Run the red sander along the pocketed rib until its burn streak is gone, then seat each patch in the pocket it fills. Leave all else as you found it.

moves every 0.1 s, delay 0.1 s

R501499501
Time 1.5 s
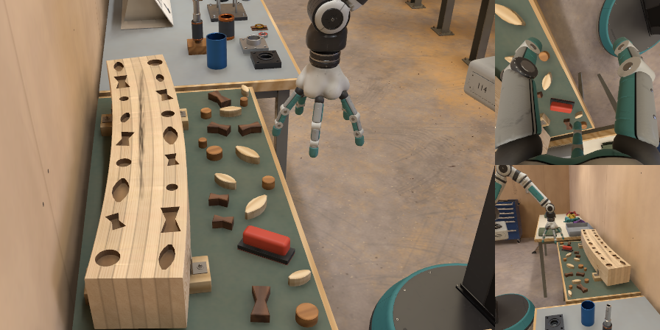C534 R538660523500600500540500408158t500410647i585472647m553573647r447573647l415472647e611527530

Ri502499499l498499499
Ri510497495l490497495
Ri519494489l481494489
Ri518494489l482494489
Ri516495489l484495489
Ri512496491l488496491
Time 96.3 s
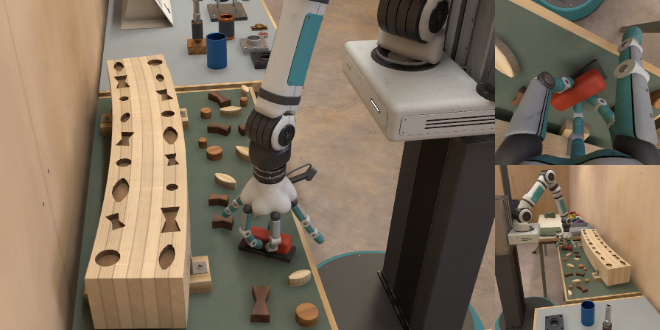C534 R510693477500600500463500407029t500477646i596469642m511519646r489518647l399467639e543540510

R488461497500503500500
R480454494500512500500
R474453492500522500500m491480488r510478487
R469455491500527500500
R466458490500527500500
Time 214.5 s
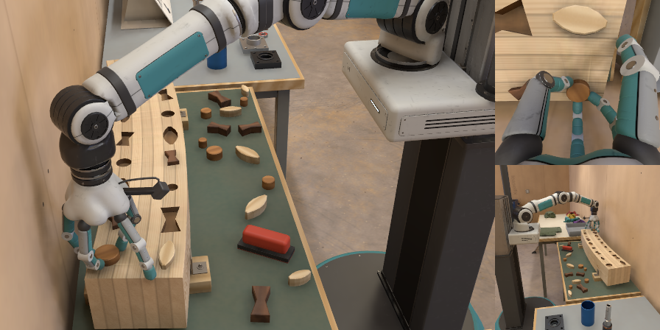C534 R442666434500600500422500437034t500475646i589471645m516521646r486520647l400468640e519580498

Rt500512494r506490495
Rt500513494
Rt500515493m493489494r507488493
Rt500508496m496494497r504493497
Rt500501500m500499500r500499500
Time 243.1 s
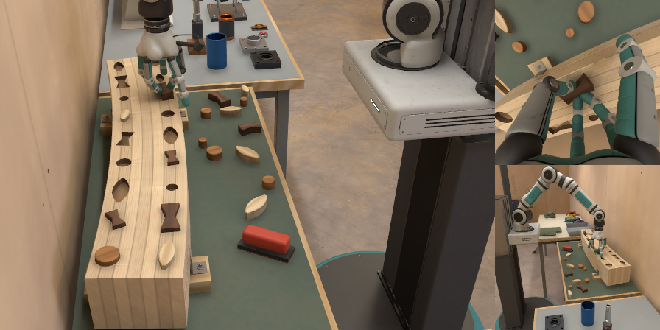C534 R449664579500600500408500461012t500484646i589471645m507510645r493511645l410471645e527539563

R502505500
Rt500518489m501484492r499490495
hold
hold
Rt500509495m499493496r500495498
Rt500499500m500499500r500500501
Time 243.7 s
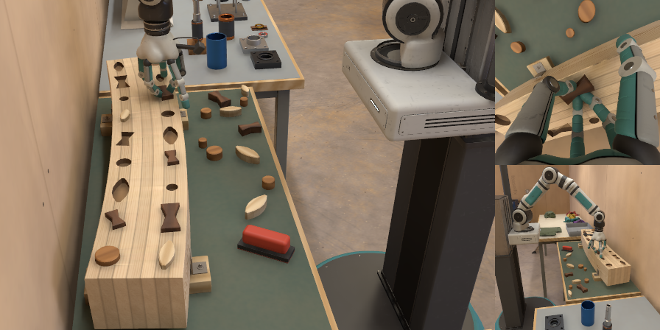C534 R449666579500600500408501461012t500484646i589471645m507511646r493511645l410471645e527539563

R501499500m501500500
R501499500t500499500m501500500r499500500
Rt500499500r499500499
Rm502500500r499501499
Rt500495500i502499499m504504500r496504500l498500499
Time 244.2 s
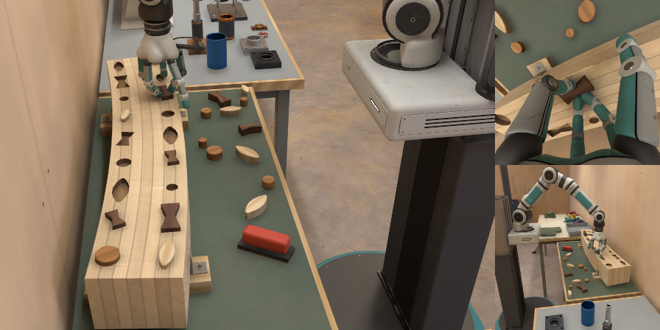C534 R449666579501600500408501461016t500482646i589471645m507513646r492513646l410471645e527539563

R501497500t500491500i512496493m508509500r492508500l488496493
R501488500t500490500i516495490m509509500r493508501l484495490
R502479502t500495500i516495489m505505501r496505501l484495490
R507484511t500501500i512496491l488496491
R511496519i509497493m499500501l492497493
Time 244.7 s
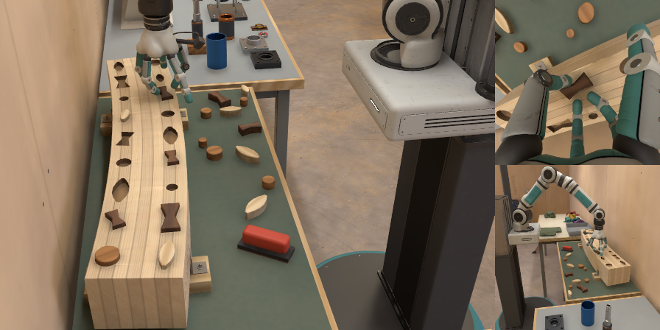C534 R449660579500600500408500461037t500472646i605466635m516521646r485520646l394466635e530537563

R509507515l495498495
R504511506
R501508500i501500499
R501501500l499500499
R501495500m501501500
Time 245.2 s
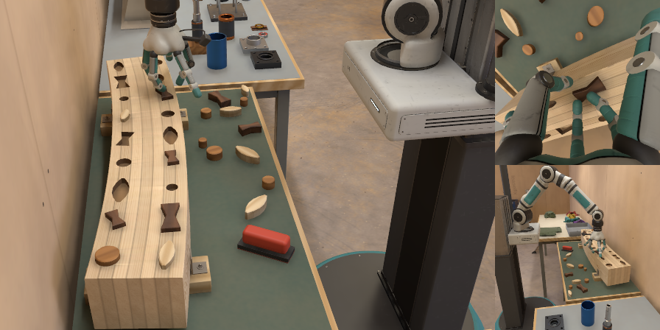C534 R452663584500600500408500461034t500475646i612464630m514520646r485520646l388463629e530537565

R502490501i502499498
R506489507
R512492516i502499498
R520498527
R526504534500501500500
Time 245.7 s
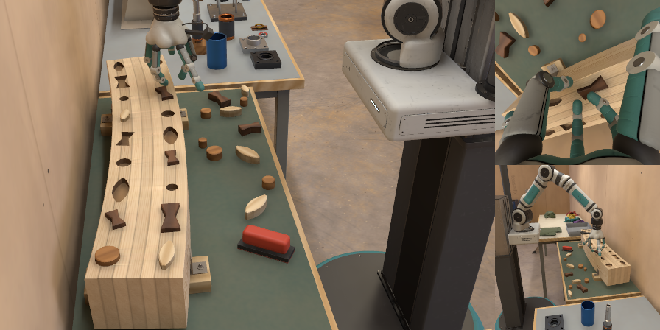C534 R455660589500600500408500461035t500475646i613463629m515521646r485520646l388463629e534535567

R530507539
R531509540500502500500
R530511540
R529512540501501500500
R529514540501502500500
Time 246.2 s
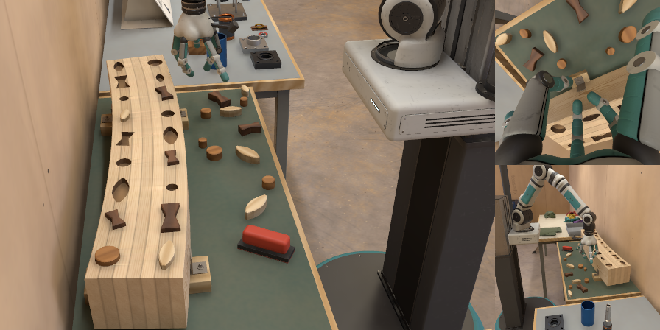C534 R471665610500600500407500463035t500475646i613463629m515521646r485520646l388463629e539534576

R529515540
R528516540
R527516540500501500500
R526517539500502500500
R525519539501502500500
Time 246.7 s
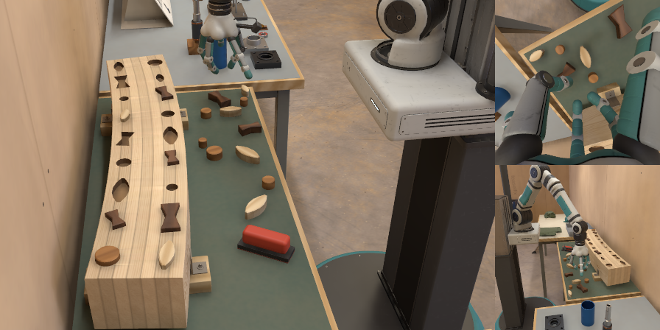C534 R485673631500600499406500466035t500475646i613463629m515521646r485520646l388463629e541538589

R524523538501502500500
R522527535
R518531528501501500500
R513531520
R507525510
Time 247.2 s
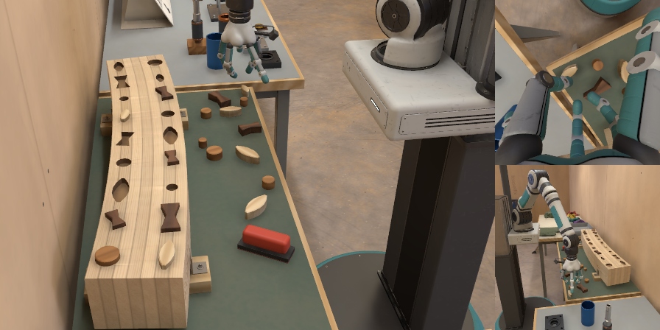C534 R496688649500600500405500468035t500475646i613463629m515521646r485520646l388463629e540548602

R504516503
R502507500
hold
hold
hold
hold
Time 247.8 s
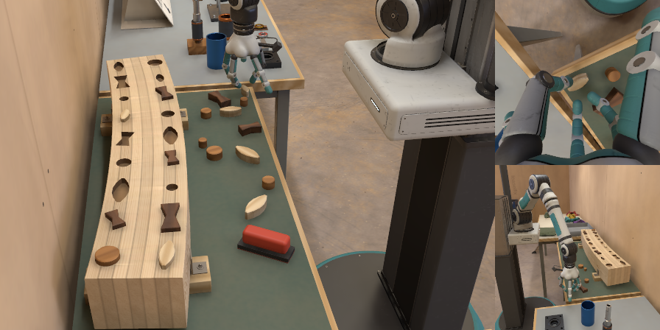C534 R497694651500600500405500468035t500475646i613463629m515521646r485520646l388463629e539551604

hold
R500498498
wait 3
R502500499
R503501499500499500500
R503501499
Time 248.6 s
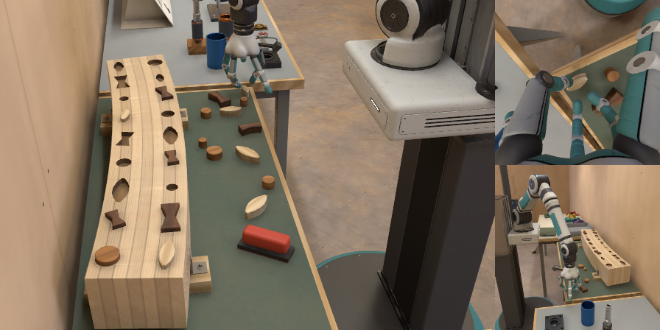C534 R498695651500600500405500468035t500475646i613463629m515521646r485520646l388463629e539551604

R503501499500499500500
hold
hold
hold
R501506499t500503500m498497500r502498500
R501512499t500504500m497496500r503497500
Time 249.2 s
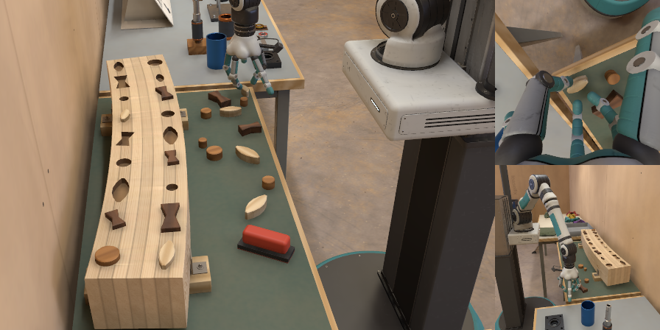C534 R498695651500600500406500467035t500475646i613463629m515521646r485520646l388463629e538552605

R501511499t500504500r503496500
R500506500t500504500m497496500r502496500
Rt500504500m497496500r502496500
R501500499t500504500m497496500r503496500
Rt500504500m497496500r503496500
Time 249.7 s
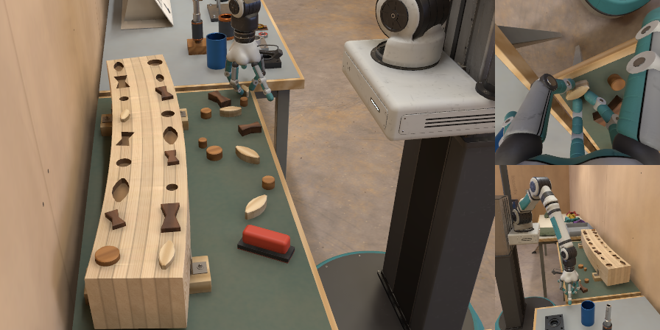C534 R498700651500600500406500467022t500481646i613463629m511515647r489515647l388463629e537554606

Rt500504500m497496500r503496500
Rt500503498i499500500m498497498r502497498
R501498500t500509494i497501503m495492494r505493494l503501503
R500493499t500515490i494502505m492488491r508489491l505502504
R498486498t500517490i494502505r508489492l506502505
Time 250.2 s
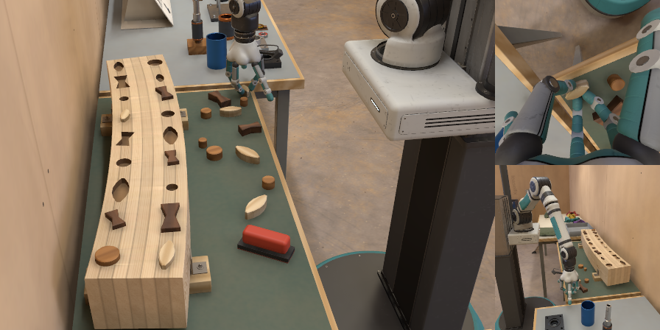C534 R498700651500600500406500467017t500483646i611464630m509513646r491513646l389464630e538553606

R493476493t500516491i494502505l506502505
R486467489i494502505l506502505
R477463484500501500500i494502505r507489493l506502504
R471464480i494502504l506502504
R467467477500502500500i494502504m493488492l506502504
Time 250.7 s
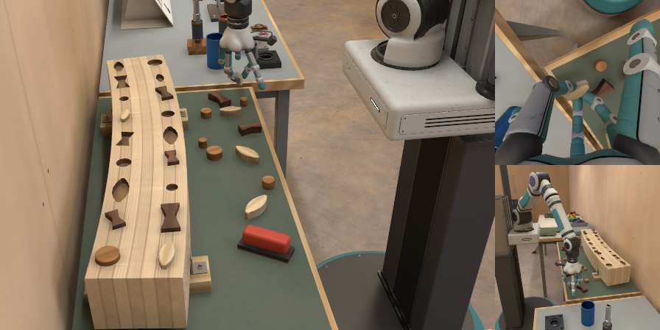C534 R490685646500600501405500467016t500484646i602467638m509513646r491513645l398467638e538545597

R466469476500502500500i495502503l506502504
R465471476500502500500i495502503l506502504
R464473475499502500500i495502503r506489493l507502504
R464474473i496501502l507502503
R464475471500501500500
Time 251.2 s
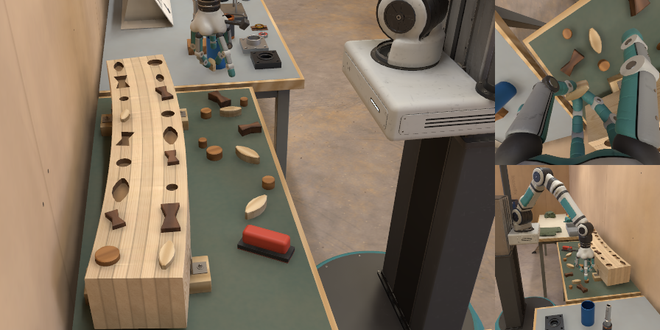C534 R471669633501600500404501471016t500484646i594470643m509513646r491513645l407470643e534541586

R465477469500502501500i497501501l503501502
R466479468500502501500
R468483465499502500500i497501501
R469488462499502500500
R472494462
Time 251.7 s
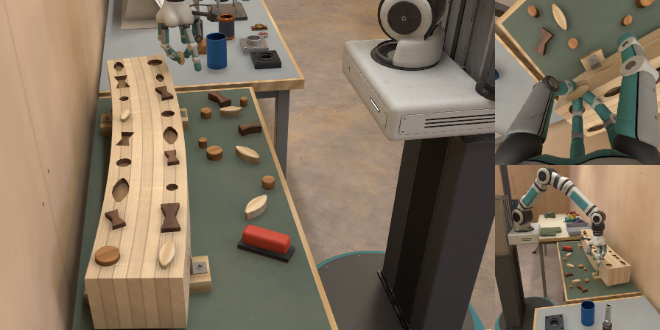C534 R452659615501600500403501474016t500484646i590471645m509513646r491513645l411471645e529541577

R477498466
R485503476
R493506487
R498504495
hold
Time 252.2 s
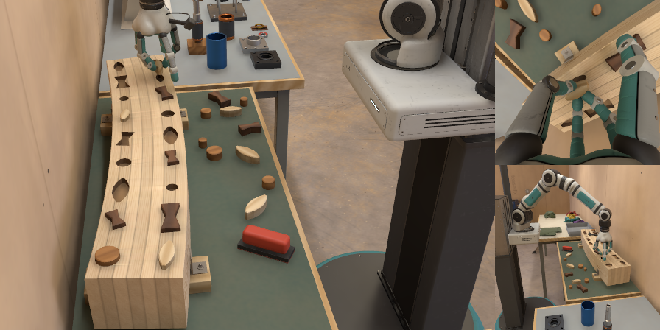C534 R443660602501600500403501475016t500484646i589471645m509513646r491513645l411471646e525544573

hold
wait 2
R501499501
Rm494488493r505488494
R501499501
hold
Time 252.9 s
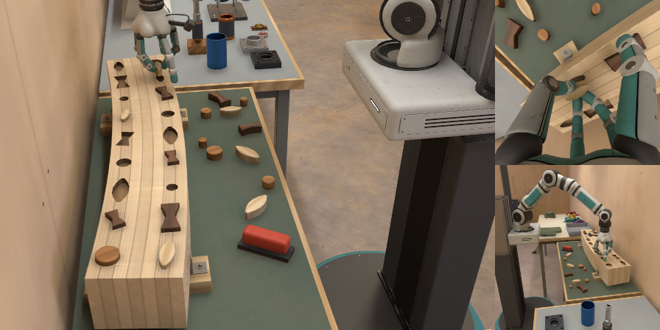C534 R443660602500600500403500475016t500484646i589471645m509513646r491513646l411471646e525544573

hold
hold
R501500500
R502502500500501500500
R503504501
R504505501500501500500
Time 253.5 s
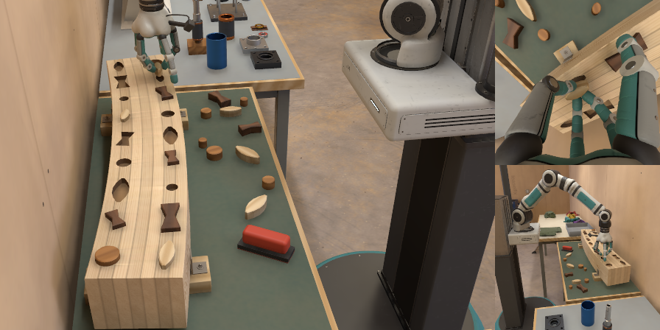C534 R443661602500600500403500476016t500484646i589471645m509513646r490512646l411471646e525544573

R503504501
R501504500
R501504500
R501504499
R501504500
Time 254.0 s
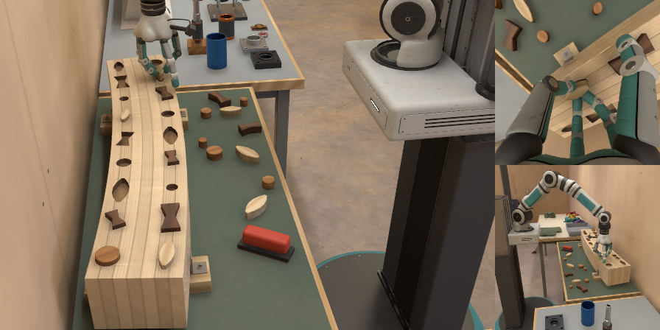C534 R444663603500600500403500476016t500484646i589471645m509513646r490512646l411471646e524545574

R501504500
R502505500
R501504500
hold
hold
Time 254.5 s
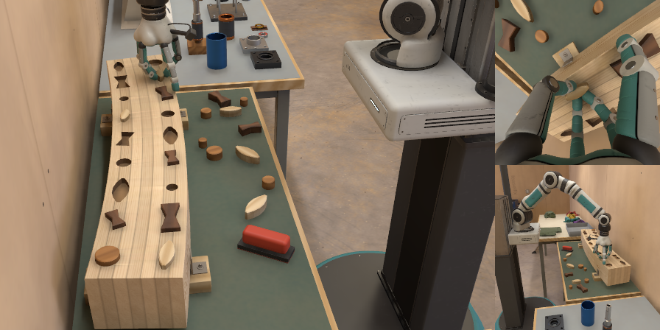C534 R444666603500600500403500476016t500484646i589471645m509512646r491512646l411471646e523546574

Rt500512493m496491495r504492495
R502499500t500503499m499497499r501497499
Rt500499500m500501500r499500500
R501499500r499500500
R501499500t500499500m501501500r499500500
Rr499501500
Rt500497500m502502500r498503500
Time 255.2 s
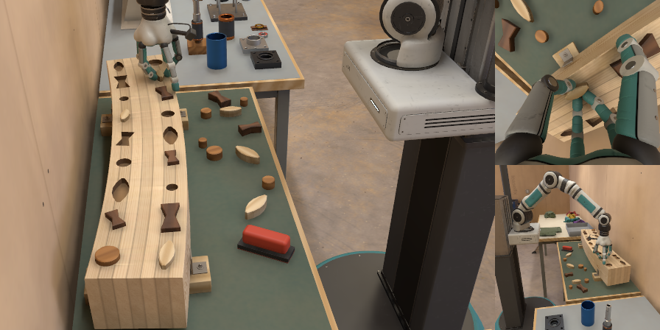C534 R444666603500600500403500476020t500481646i589471645m510514646r490514646l411471646e523546574

R501497500t500493500i509497495m505506500r495507500l491497495
R501487500t500492500i516495491m505507500l487496492
R502479501t500496500i516495490m504505500r497504500l483494489
R508484508i514495490l487496491
R513496515i509497493l489497492
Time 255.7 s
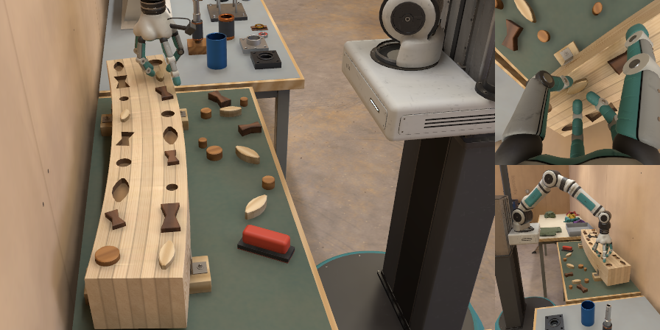C534 R444660603500600500403500476035t500474646i604466636m515521646r485520646l397466637e526543574

R510506512i506498495l493498494
R504511505i503499497
R501509500l498499498
R500502499l497499497
R501494499i503499497m500500501
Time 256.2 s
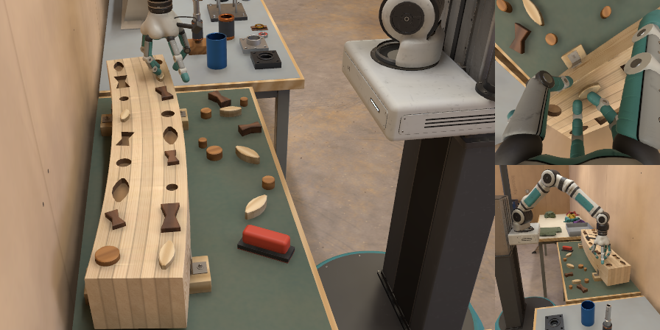C534 R447663607500600500403500476035t500474646i610464631m515520646r485520646l389464631e526544576

R502489501l498499498
R508487506
R515489512
R526496519500501500500
R534505526500502500500
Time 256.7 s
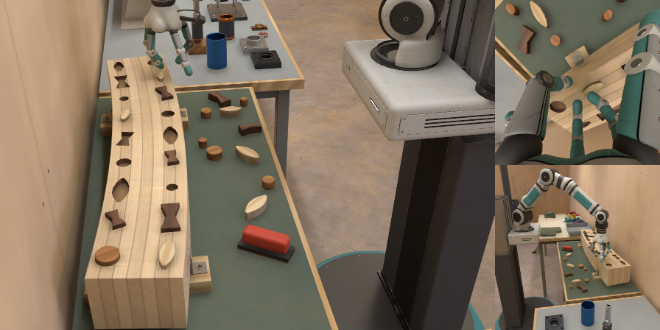C534 R451659611500600500403500476035t500474646i612464630m515520647r485520646l387463629e531540577

R540513527500502500500
R542518524500502500500
R542521521501502500500
R541523520501502500500
R541525518500502500500
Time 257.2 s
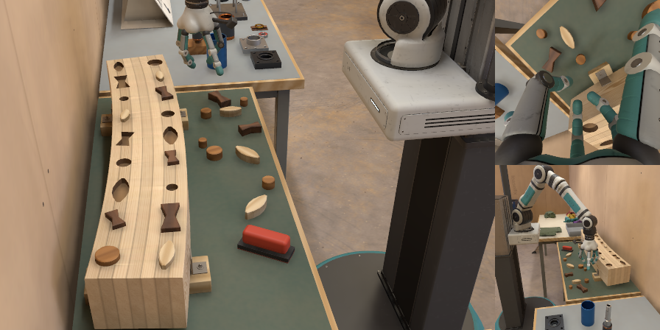C534 R472668624500600500402500480035t500474646i612464630m515520647r485520646l387463629e537537583

R541526517500502500500
R539529517501502500500
R536532515501502499500
R529534511500502499500
R521533508
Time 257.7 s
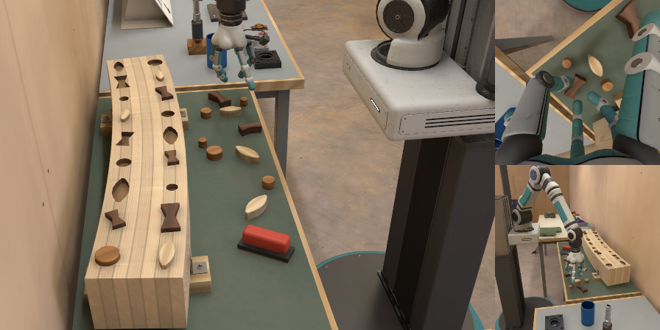C534 R493684633500600500401500484035t500474646i612464630m515520647r485520646l387463629e539541593

R512526505
R506517502
R502507500
hold
R500499499
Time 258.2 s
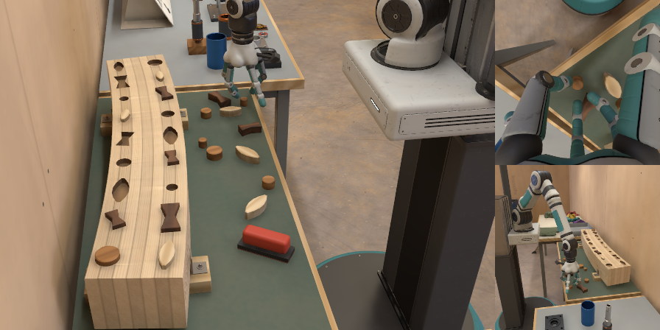C534 R497694635501600500401501484035t500474646i612464630m515520647r485520646l387463629e537546597

hold
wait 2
R502499500
R503500500
R503501499
R503501499
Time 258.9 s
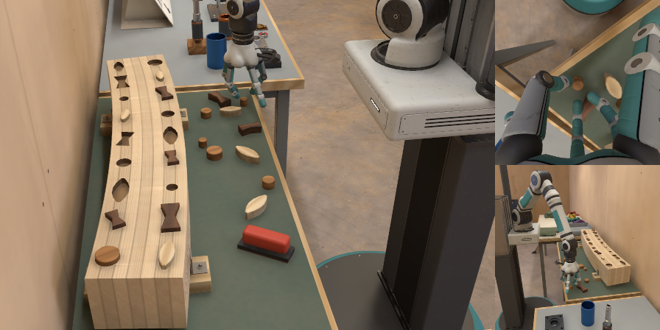C534 R497695635501600500401501484035t500474646i612464630m515520647r485520646l387463629e537546597

hold
hold
R501499499
hold
R501499499
hold
R501499499
hold
R501499499
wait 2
R501506499t500501500i501500499m499498500r500499500
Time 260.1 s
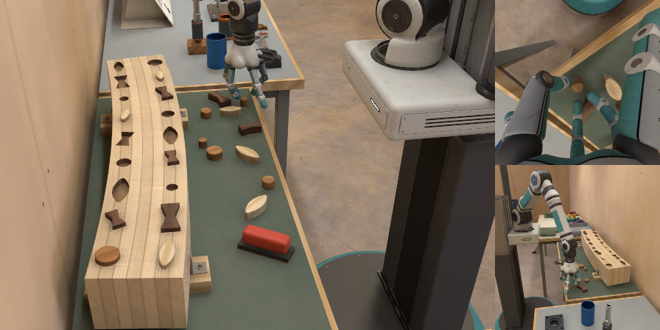C534 R498695634501600500401501484035t500474646i612464630m515520647r485520646l387463629e537546597

R501512499t500505500m497496500r502497500
R501512499
R500506500t500505500m496496500r503497500
R500502500t500505500m496496500r503497500
Rt500505500m497495500r503497500
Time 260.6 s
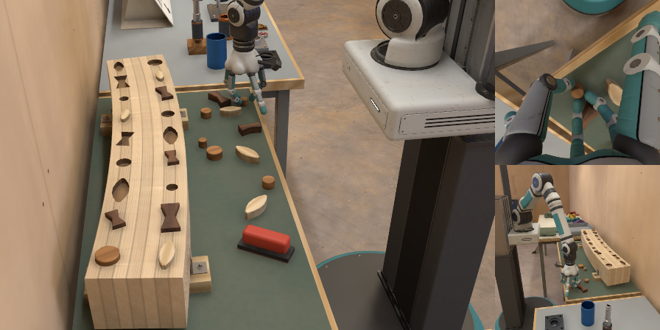C534 R498700634501600500401501484024t500481647i610464631m511516647r488517646l387463629e535549599

Rt500505500m497495499r502496500
Rt500503500m497495499r503496500
Rt500503498m498497498r501498499
R501498499t500510494i500499500m494492495r505494495l503501502
R501493499t500516490i497501503m491488491r508489492l506502505
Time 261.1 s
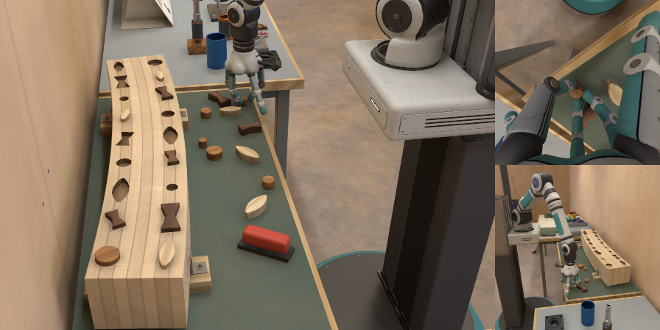C534 R498700634501600500401501484018t500484647i610464632m509513647r489515647l388463630e535549599

R498484497t500517490i494502505m490487491r509488492l506502505
R492472491i493503506m491487491l506502505
R485462485i494502505l506502505
R478459478i495502504l506502505
R472461473l506502504
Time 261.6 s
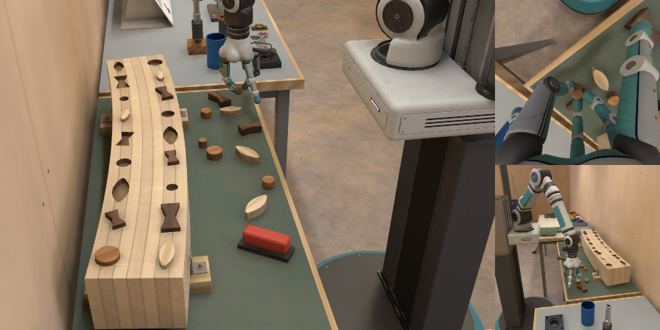C534 R492685628500600501401500484016t500485646i602467638m509512647r490514646l397466637e538540590

R468464470l506502504
R466467468i498500501l506502504
R465470467l506502504
R464472467
R463474467i498501501
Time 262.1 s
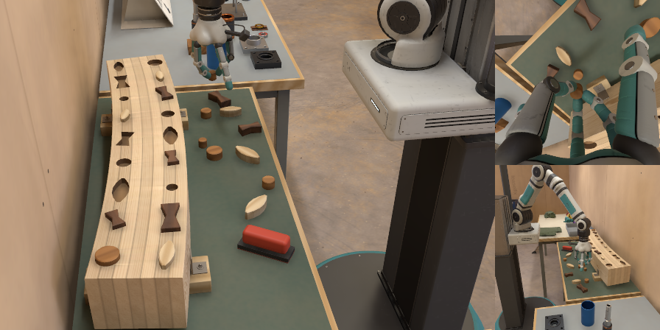C534 R473668611501600501401501484016t500485646i599468640m509512647r490514646l406469643e538535577

R461476467i497501502
R460480466
R460483466i497501502
R459486466
R458488466
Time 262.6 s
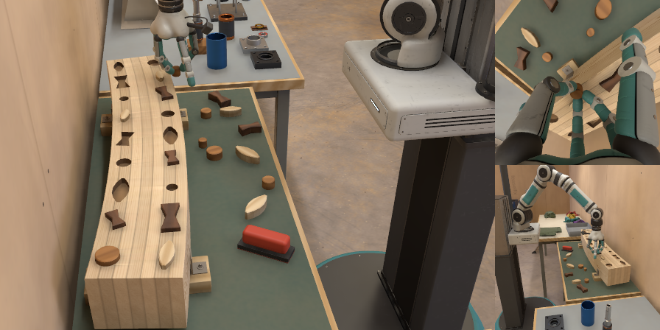C534 R451657593501600501401501484016t500485646i595469643m509512647r490514646l407469644e531537568

R457491466
R457494466
R459501468
R464506472
R477511482
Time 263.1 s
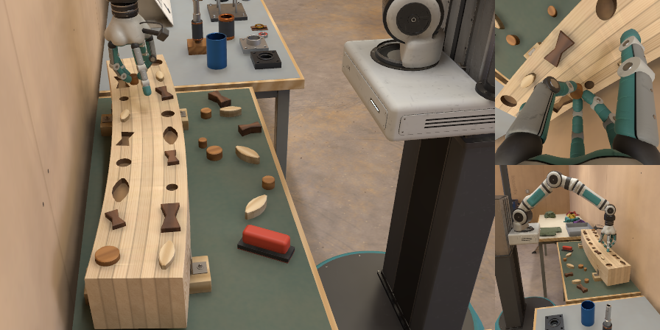C534 R428657575501600501401501484016t500485646i595469643m509512647r490514646l407469644e518548562

R489511491
R498507498
hold
hold
R501499500500500501500
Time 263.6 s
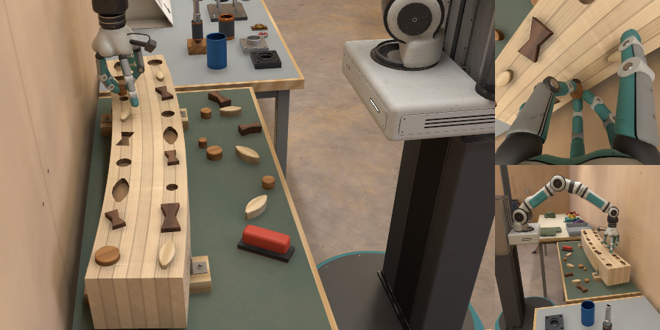C534 R425660573501600500401501484016t500485646i595469643m509512647r490514646l407469644e515551561

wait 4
R501499501
hold
R501499501
hold
hold
R501500501
R502502501
R503504501
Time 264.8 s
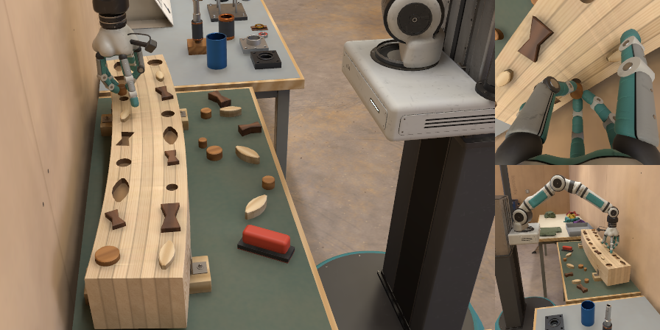C534 R425660573500600500401500484016t500485646i595469643m509512647r490514646l407469644e516551561

R503505501
R502504501
R501504501
R501504500
R501504500
